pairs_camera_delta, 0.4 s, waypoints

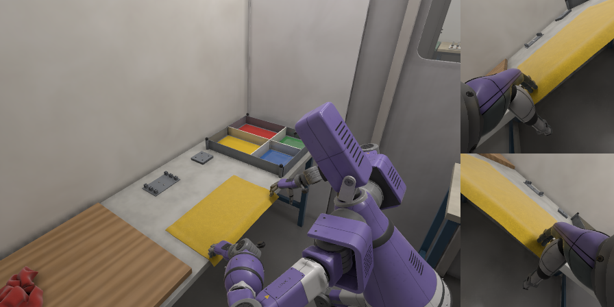R 257 226 1436, -11 81 58, -87 -36 33, 90, tips 15 -6 124, 21 99 125, 4 98 125, -13 100 122. L -21 424 1127, -9 79 61, 69 49 -53, 88, tips 15 5 125, 21 -99 125, 4 -97 126, -13 -99 122. Base. Camera 1760, -2 -85 -52

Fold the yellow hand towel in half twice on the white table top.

R: position x=-6 y=-8 z=+2 rotation rx=+4.1 ry=-3.4 rz=+6.4 grip=-1 thumb thumb_x=+0 thumb_y=+1 thumb_z=+0 index index_x=+0 index_y=-1 index_z=+0 middle middle_x=+0 middle_y=+1 middle_z=+0 ring ring_x=+0 ring_y=-1 ring_z=+0 | L: position x=-6 y=-8 z=+0 rotation rx=+6.1 ry=-3.1 rz=+4.8 grip=-1 thumb thumb_x=+0 thumb_y=+0 thumb_z=+0 index index_x=+0 index_y=+0 index_z=+0 middle middle_x=-1 middle_y=-1 middle_z=+0 ring ring_x=+0 ring_y=+0 ring_z=+0 | base forward=+0 left=+0 turn_left=+0.0
